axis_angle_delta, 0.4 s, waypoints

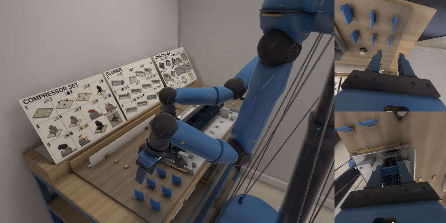R 436 271 111, 0 0 -100, 100 -1 0, 45. L 367 519 151, 33 7 -94, -1 100 8, 46. Base. Camera -1 909 666, 50 -73 -46, -83 -56 -2

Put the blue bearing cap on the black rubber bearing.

right position: 0.0 0.2 -0.4; gripper: 3.5
left position: 0.0 0.0 0.0
base: 0.0 0.0 0.0
